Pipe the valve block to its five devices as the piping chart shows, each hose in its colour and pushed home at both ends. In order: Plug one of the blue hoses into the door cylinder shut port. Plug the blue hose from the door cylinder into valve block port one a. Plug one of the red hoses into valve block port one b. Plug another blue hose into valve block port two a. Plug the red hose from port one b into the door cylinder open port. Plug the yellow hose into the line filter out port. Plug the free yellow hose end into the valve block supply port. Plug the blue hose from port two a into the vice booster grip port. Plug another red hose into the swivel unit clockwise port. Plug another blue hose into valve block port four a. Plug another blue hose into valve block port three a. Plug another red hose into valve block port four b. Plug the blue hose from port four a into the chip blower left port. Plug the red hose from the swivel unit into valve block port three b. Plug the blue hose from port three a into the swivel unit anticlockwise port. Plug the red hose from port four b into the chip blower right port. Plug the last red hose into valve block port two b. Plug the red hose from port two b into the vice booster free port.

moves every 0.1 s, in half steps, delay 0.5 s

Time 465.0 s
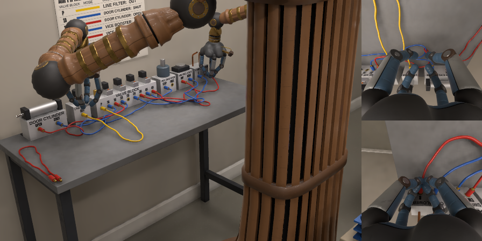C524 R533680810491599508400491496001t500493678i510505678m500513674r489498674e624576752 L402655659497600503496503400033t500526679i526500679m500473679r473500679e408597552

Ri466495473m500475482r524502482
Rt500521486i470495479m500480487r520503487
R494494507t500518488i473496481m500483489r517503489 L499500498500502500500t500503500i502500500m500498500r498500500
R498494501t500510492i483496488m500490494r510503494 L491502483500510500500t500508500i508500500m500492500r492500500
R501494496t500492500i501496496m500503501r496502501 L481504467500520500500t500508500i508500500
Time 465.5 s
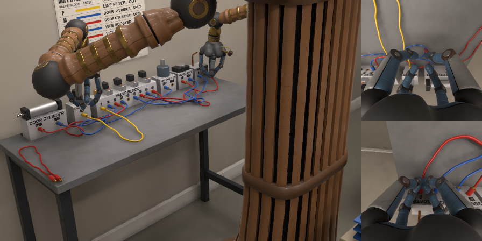C524 R532680811491599508401491496001t500492678i510505678m500513674r489497674e623576753 L402655659497600503496503400033t500526679i526500679m500473679r473500679e408597553

R501494496t500484500i515496500m500512504r487502504 L469504451499532498500
R502490494500500500500t500485500i517496501m500513504r486503504 L462504438499540498500e498474451
R508476488499500498500t500487501i516497503r487504505 L459506429498544499500
R515458479497500495500t500495501i506499502 L457506427498546499500
R527450460490500491500t500499501m500502501r498500501e509464505 L457506429496548499500
R535450438485502487500t500501500i499500500e513456504 L456506430498548499500
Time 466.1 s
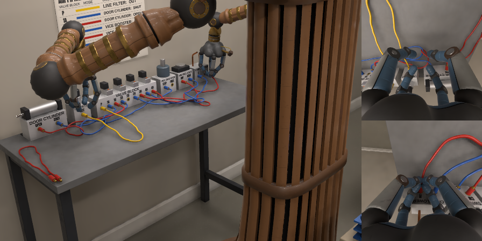C524 R532679811490599509401490495007t500488678i512503677m500514675r486497675e624576752 L399656654497600503485503401047t500534679i533500679m500467679r467500679e408597549

R534458414489504488500 L458510433498548499500
R528466394 L459516435498548499500
R524472384498504499500e555482483 L458516437498548501500
R521474381499506502500e549482483 L460518440498550501500
R520474385499504502500e543486484 L459518442499550502500
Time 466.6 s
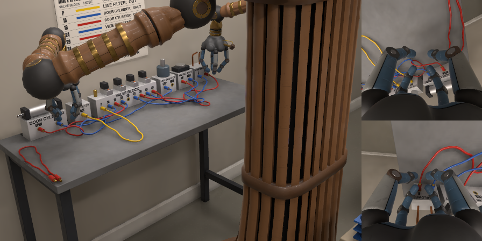C524 R537671804495600505400495496033t500473679i527500679m500526679r473500679e628571753 L387657635499600502444501417050t500534679i535500679m500465679r465500679e409590533

R521476396499504502500e534490485 L459520442499550502500
R519480408e531492486 L460522444500548500500
R515484421498504501500e517496491 L463524449500546500500
R511488443 L468520455499542502500
R509492463498502499500 L474514463499534502500
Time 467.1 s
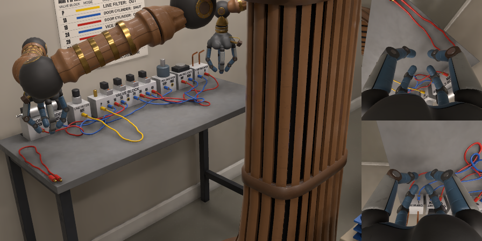C524 R544662775498600503400498501033t500474679i527500679m500527679r473500679e642563749 L375662618500600500412500452050t500535679i535500679m500465679r465500679e412585521

R505496483 L481510471499524502500
L489506480499516502500
L495500490500508500500
hold
hold
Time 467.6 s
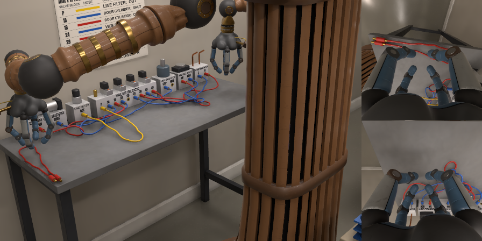C524 R547657754496600504400496504033t500474679i527500679m500527679r473500679e651560745 L365669604500600500400500493050t500535679i535500679m500465679r465500679e414583514

hold
hold
hold
R504500499
hold
hold
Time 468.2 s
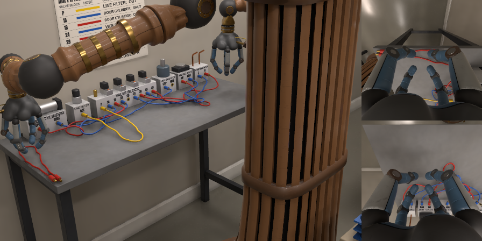C524 R548657753497600503400497504033t500474679i527500679m500527679r473500679e651560745 L362670601500600500400500504050t500535679i535500679m500465679r465500679e415582513

hold
L500516500
L498534501e498514512
L496548501e497518516
L494556500
L496554499
L498544499501500502500
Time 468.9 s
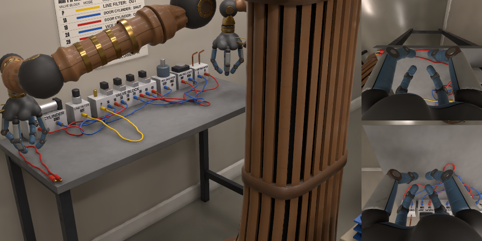C524 R548657753497600503400497504033t500474679i527500679m500527679r473500679e651560745 L362670601500600500400500504050t500535679i535500679m500465679r465500679e415582513

L502532499
L502522499
L502510499
hold
L501508498
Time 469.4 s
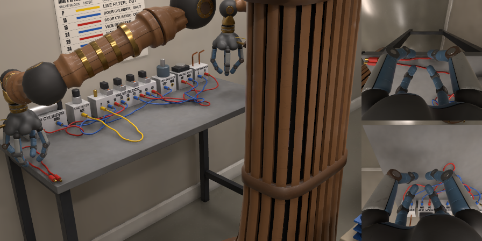C524 R548657753497600503400497504033t500474679i527500679m500527679r473500679e651560745 L360684601501600500400501504050t500535679i535500679m500465679r465500679e415588516

Lr499499501
L501508496m499499501
L510506488r498499501
L518506480m499498501
L527504473m500497502
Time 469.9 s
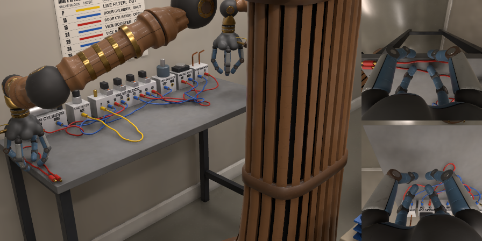C524 R548657753497600503400497504033t500474679i527500679m500527679r473500679e651560745 L361688601500600501400500504049t500535679i535500679m501466678r466500678e416591517

L531502472498498499500
L535502481498496499500
L538502493498494499500m501496502r499499501
L540502506498490499500e506504495
L542502515500486500500m501495502r499498501e501504502
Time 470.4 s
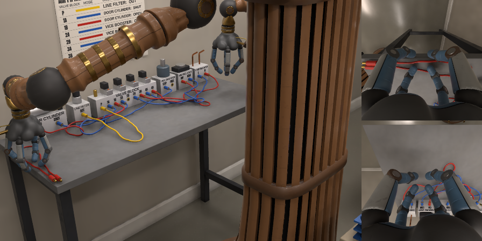C524 R548658753497600503400497504033t500474679i527500679m500527679r473500679e651560745 L363688599500600501400500504048t500535679i535500679m499467678r465501678e417591514

L544502520500484500500e503510503
L552502522501482498500i495495499m500495502
L557502526501480498500i492487498r499500501
L560502531501478498500i487478497m499494502
L564504536501474496500i482469497
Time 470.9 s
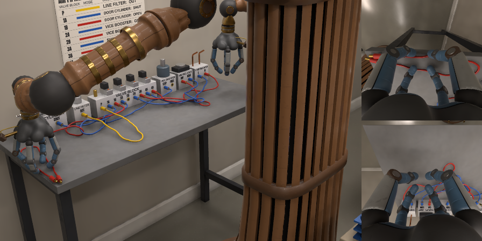C524 R548657753497600503400497504033t500474679i527500679m500527679r473500679e651560745 L371687597499600500400499497048t500535679i538506680m500467679r465500679e421592508

L571504542502472494500i473464494
L580506553505468491500i466460492m498493502r499500500
L573508555504462493500i470467489m498495501
L541506537501464496500i486486492m498494502
L533506531501468496500i502501501r500500499
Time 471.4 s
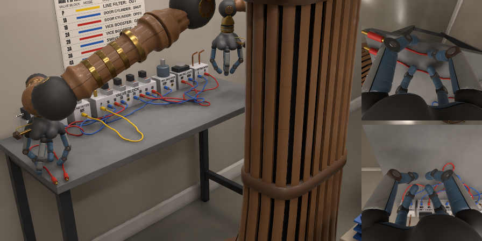C524 R547657752497600503400497504033t500474679i527500679m500527679r473500679e651560745 L379687600496600499402496481048t500535679i555530681m501467679r465499680e423594507

L529506528501470498500i512508507m499497501
L529504530501470498500i513510508
L531504535502472499500i509508504m500498501
L530506538502474499500t500498499i507505503m500501500
L527508544501474498500t500497499i506501503m501503499
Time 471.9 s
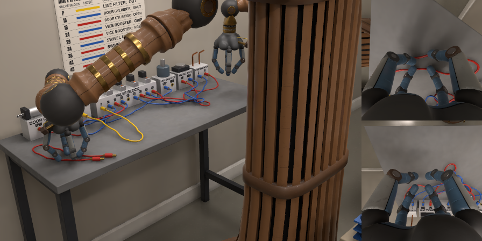C524 R549658753496600503400496504033t500474679i527500679m500527679r473500679e652560745 L393687612499600499410499456052t500535679i520486671m500464679r465499679e424602513

L522510544501474498500t500497499i505497503
L517508541502476499500i504493503
L513508533504480499500i503489503m500501500
L511508526504484501500i503487503
L511508520504488501500i503485503
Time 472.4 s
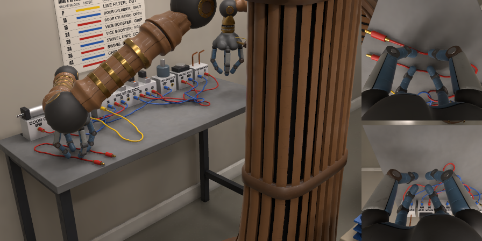C524 R548657753497600503400497504033t500474679i527500679m500527679r473500679e651560745 L400687620499600499425499434054t500536679i533506677m499463680r465499679e425609518

L507508511t500501500i504484503
Li505484503
Li505485503
Li506485503
hold
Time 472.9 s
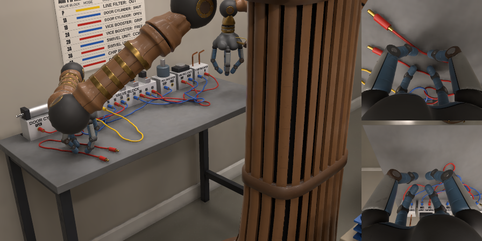C524 R548657753497600503400497504033t500474679i527500679m500527679r473500679e651560745 L403687629500600498438499422049t500534679i534508678m500465679r465499679e424614527

Li507487503
hold
L506506502t500498500i502494503m500503500r502501500
L506488502t500495500i498499501m500505500r504501500
L506468500504502501500i497500501m500505500r504500500e492486493
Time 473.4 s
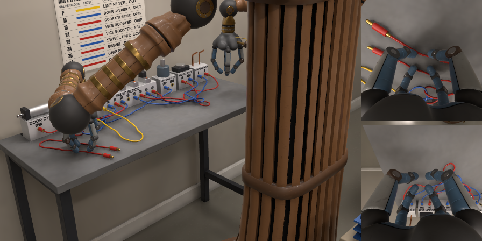C524 R548657753497600503400497504033t500474679i527500679m500527679r473500679e651560745 L403687629500600498439499421050t500535679i533501678m500465679r465499679e424614528

L508452494504518501500t500495500i494503499m500506499r504500500
L514448488504536501500t500495500i495502500m500505500r504500500
L520462483504552499500m500503500r504500500
L525478480504562499500t500498499i496500498m500504498r504500498
L525486480505564497500t500493496i488500494m500512494r511500495
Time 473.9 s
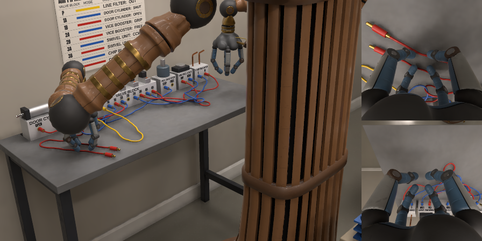C524 R548658753497600503400497504033t500474679i527500679m500527679r473500679e651560745 L403685630500600499439499421044t500532679i532497679m500468679r467500679e424614528

L522488482503564497500t500500501i500501500m500500501r501500500
L526488483503564497500i504500502m500496502r498500502
L529486481503564497500t500504502i506500503m500494503r496500503
L527486481503564497500t500501500
L524486482504564495500
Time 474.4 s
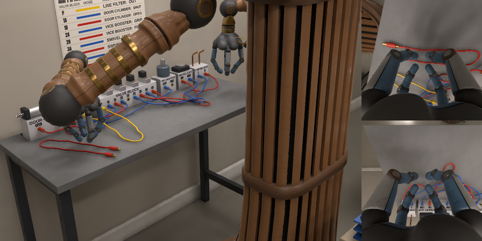C524 R548657753497600503400497504033t500474679i527500679m500527679r473500679e651560745 L408675626500600503411501454031t500525678i525500678m500475678r473500677e421605522

L524486484502564494500
L524486482501564496500
L526488483501564496500
L524488482502564494500
L524488482500562494500
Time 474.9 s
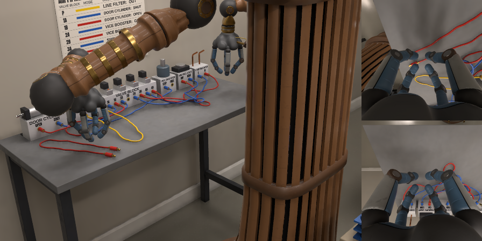C524 R548657753497600503400497504033t500474679i527500679m500527679r473500679e651560745 L415672622505600504401504515032t500526679i526500679m500474679r473500679e419595515

L524488484499560496500
L519490485499552498500
L517490486499540496500
L514492489499530498500
L510496495499522498500
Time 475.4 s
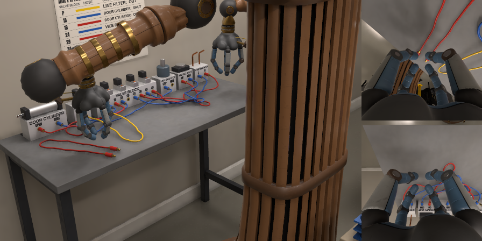C524 R548657753497600503400497504033t500474679i527500679m500527679r473500679e651560745 L422669617511599501429507570032t500526679i526500679m500474679r473500679e416585513

L507498498
L502498499500502500500
hold
hold
hold
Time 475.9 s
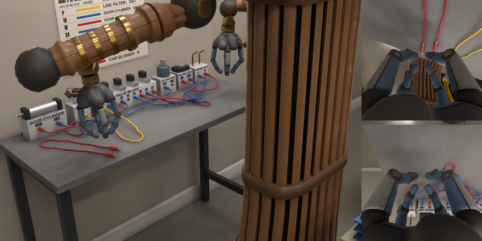C524 R548657753497600503400497504033t500474679i527500679m500527679r473500679e651560745 L426666614512599495463509592032t500526679i526500679m500474679r473500679e413578515

hold
L501500498
hold
L501500498
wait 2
L498516499503502505500
L495536503504502507500
L494554505507502512500
L493566508508504515500
L494566505507504512500
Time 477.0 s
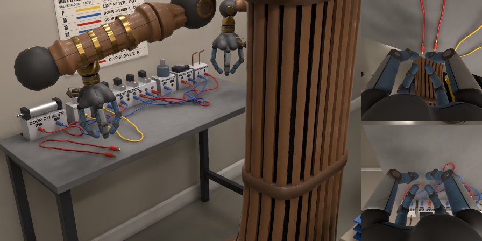C524 R548657753497600503400497504033t500474679i527500679m500527679r473500679e651560745 L427666614512599494465510593032t500526679i526500679m500474679r473500679e412578515

L497558503505502510500
L499544502
L502530501
L502514499
hold
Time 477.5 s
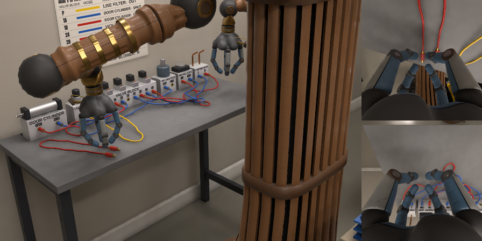C524 R548657753497600503400497504033t500474679i527500679m500527679r473500679e651560745 L425678615504600498467503594032t500526679i526500679m500474679r473500679e414584515

L502510499
Lt500501501m500499501
L502510499500502500500t500499501i498500501m500502501r502500501
Lt500496501i496500501m500504501r504500501
Lt500496500i495500500m500504500r504500500
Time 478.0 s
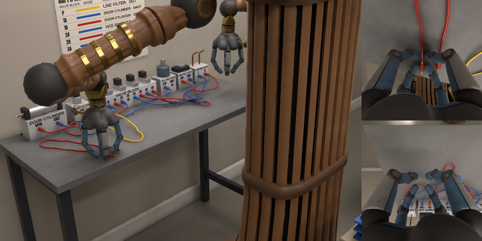C524 R548657753497600503400497504033t500474679i527500679m500527679r473500679e651560745 L424688616500600500467500594031t500525678i526500678m500475678r474500678e416589516

Lt500495500i495500500m500505500r505500500
Lt500495500i495500500m499500500r501500500
Lt500495500i495500500
Lt500495500i495500500r499500500
Lt500496500i495500500
Lt500496500i496500500
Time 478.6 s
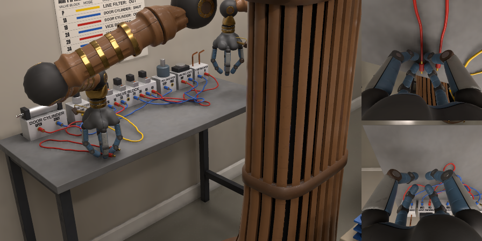C524 R548658753497600503400497504033t500474679i527500679m500527679r473500679e651560745 L424687616500600500468500595025t500522679i523500679m501478679r477500679e415588516

Lt500495500i495501500
Lt500495500i500501500
Lt500494500
Lt500493496i490502495m500509496r509500496
Lt500483489i474503485m500525487r524500487
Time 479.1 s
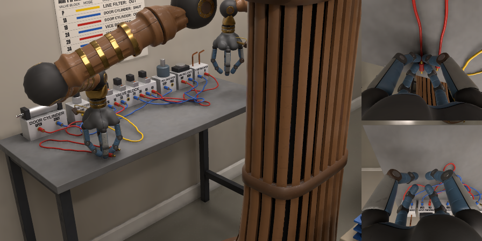C524 R548658753497600503400497504033t500474679i527500679m500527679r473500679e651560745 L424687616500600501468499595017t500514679i515499679m501478679r478500679e415589516

L503510490t500475481i461503472m500537475r535500476
L502500492t500473480i460503470m499537474r533498476
L502486494
L501468496m496527480r526498480
L501456496t500478485i467502477m496521486r520498486
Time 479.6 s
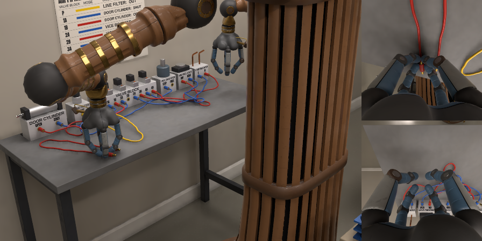C524 R548658753497600503400497504033t500474679i527500679m500527679r473500679e651560745 L424687617499600501468498595013t500510680i515497679m500478679r479500678e415589516

L502458499t500484490i474502484m496514492r513498492
L502466499t500488493i480502489m496509496r508498496
L502482499m496509495
Lt500487492i479502488
hold
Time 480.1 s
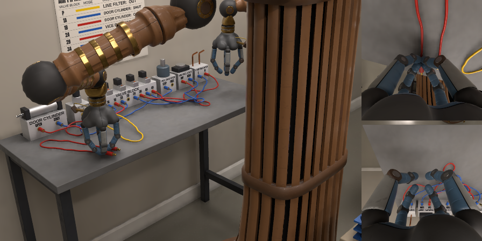C524 R548657753497600503400497504033t500474679i527500679m500527679r473500679e651560745 L424684616500600501468499595000t500509678i513498678m504489674r489502673e415587515

hold
hold
L498494501498488499500
L494490505499478498500
L491486508499468496500t500485491i477502486m496511493r511498493
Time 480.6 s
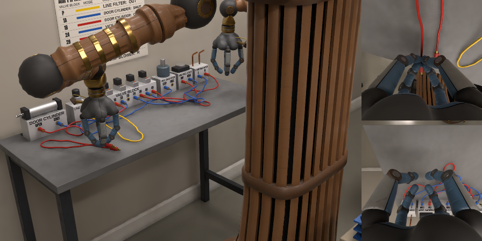C524 R548657753497600503400497504033t500474679i527500679m500527679r473500679e651560745 L424677616500600500468500595002t500510679i513498679m504488674r488502674e414583515

L487482509499458496500t500482489i473502483m496515491r515498491
L486478511499452496500t500485491i477502486m496511493r511498493
L484476510500452494500t500483489i473502483m496515491r515498491
L487478509500452494500t500480487i469502480m496519488r518498488
L488478507500450494500t500477485i466502476m496522485r522498485
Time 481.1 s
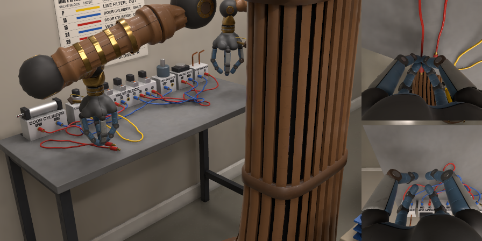C524 R548657753497600503400497504033t500474679i527500679m500527679r473500679e651560745 L423676617501600500457501590002t500510679i513498679m504488674r488502674e414583515

L489478509502450494500t500475482i463502472m496525481r525498482
L490478512501452496500t500473480i459502468m496529478r528498479
L501474517501452496500t500473480
L515470521504454495500
L532470526503460497500
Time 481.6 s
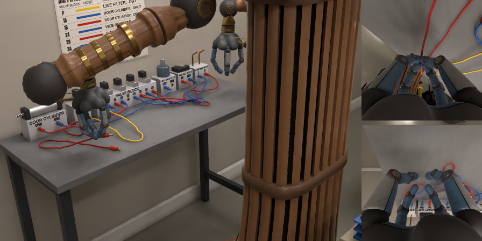C524 R548657753497600503400497504033t500474679i527500679m500527679r473500679e651560745 L419670620507600501422505562001t500509679i513498679m504489675r489502674e415588515

L548468529501464498500
L561466533501472498500
L569468535501478498500
L572470538502482499500
L575472541502484499500
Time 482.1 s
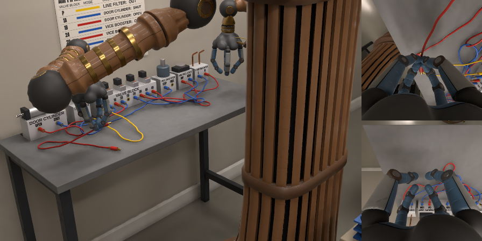C524 R548657753497600503400497504033t500474679i527500679m500527679r473500679e651560745 L420663625510599507403509521000t500508679i513498679m504489674r490501674e418593515

L576476546501488498500
L572482551501492498500
L569492561
L565500568501502498500
L558508570501508498500t500475482i462502471m496525481r525499482
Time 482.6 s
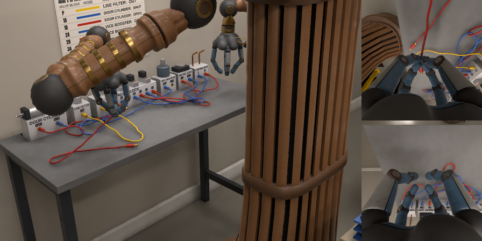C524 R548657753497600503400497504033t500474679i527500679m500527679r473500679e651560745 L437655635509599511400509497000t500508679i513498679m504489674r490501674e416598524

L554514571502512501500t500474481i461502470m496526480r526499481
L554516571502512501500t500477484i464502474m496523484r523499484
L553514568502512501500t500474481i461502470m496527480r526499481
L551514561502512499500t500473480i459502468m496528478r527499479
L545512553502510499500
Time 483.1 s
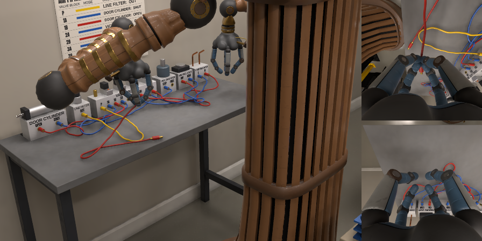C524 R548657753497600503400497504033t500474679i527500679m500527679r473500679e651560745 L456652652510599511401510494000t500508679i513498679m504489674r490501674e412603547

L533508541502506501500
L522504530502504501500
L512500514t500475482i462502471m496525481r525499482
Lt500480487i469502479m496518488r518499488
Lt500486491i477502486m496511494r510499494
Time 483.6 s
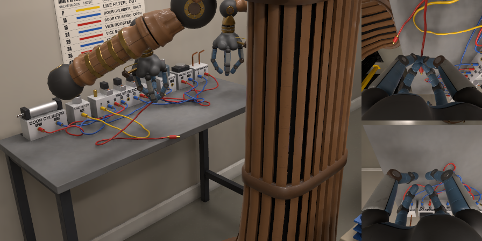C524 R548658753497600503400497504033t500474679i527500679m500527679r473500679e651560745 L471657671511599509401511505000t500508679i513498679m504489674r490501674e412606573

Lt500487492i479502487m496509495r509499495
Li478502487
hold
hold
L497504503500490500500
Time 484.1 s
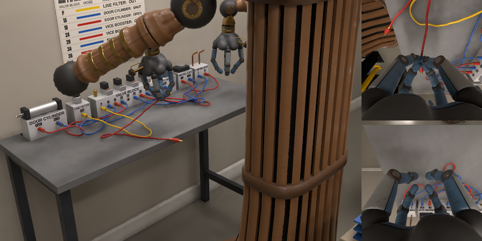C524 R548658753497600503400497504033t500474679i527500679m500527679r473500679e651560745 L475657677511599510401510508000t500509679i513498680m504489674r490501674e413607582

L493508510501480498500
L488512517502468499500
L483516522502458501500
L482518524502454501500t500485491i476502485m496512493r511499493
L482518526502454499500t500482489i472502482m496515490r515499490
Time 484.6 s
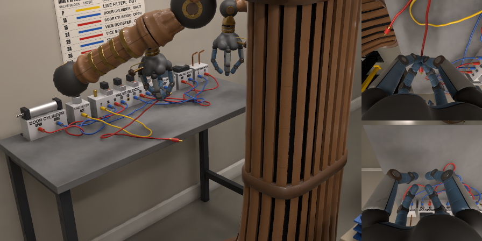C524 R548658753497600503400497504033t500474679i527500679m500527679r473500679e651560745 L475658677511599510401510504000t500509679i513498680m504489674r489501674e414607582

L483518528502452499500t500480486i468502478m496519487r519499487
L481518528502452501500t500477485i465502475m496522485r522499485e519520514
L483516530502452501500t500475482i461502471m496526481r525499481e518518518
L484514531504452501500t500473480i459502467m496529478r528499478
L483516530504452501500
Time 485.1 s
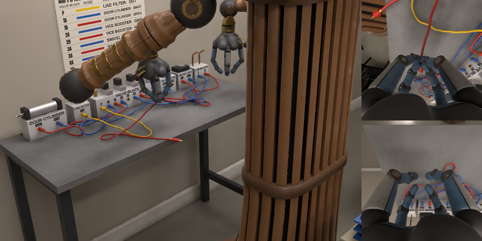C524 R548658753497600503400497504033t500474679i527500679m500527679r473500679e651560745 L471662683508599514405511472000t500509679i513498680m504489674r489501674e417612583

L482516532502454501500
L484516533502454501500
L484516533501454502500
L482516532501454502500
L481516534502456501500
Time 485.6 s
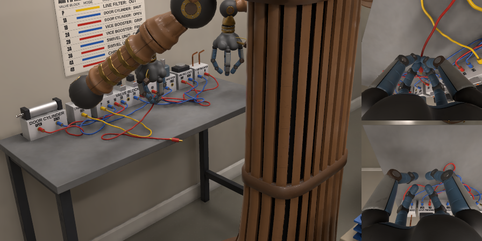C524 R548658753497600503400497504033t500474679i527500679m500527679r473500679e651560745 L466667692501598518428513432000t500508679i513499680m504489674r490501674e423619586

L478516539500460500500e517502541
L471514541498464499500e513492546
L466514542497468497500e511488547
L465516542495476494500
L465514540493484494500
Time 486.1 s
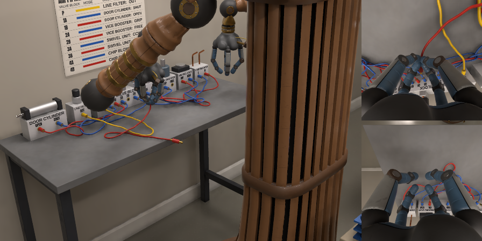C524 R548658753497600503400497504033t500474679i527500679m500527679r473500679e651560745 L460672702493598516464513408000t500508679i513499680m505489674r490501674e430625594

L466512536493492494500
L473508527493498494500
L480504519495500494500
L489500509
Lt500478485i465501475m495522485r522499485
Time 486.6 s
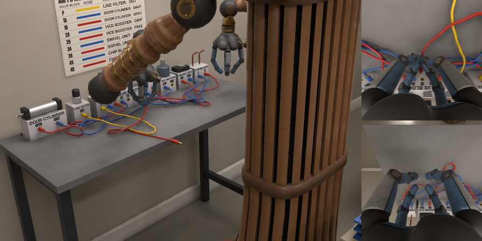C524 R548658753497600503400497504033t500474679i527500679m500527679r473500679e651560745 L452677714492599509493508401000t500508678i513499680m505489674r490501674e434623606

L501498496t500482488i470501480m495517489r517499489
Lt500487492i478501487m495510494r509499495
hold
hold
Lt500487492
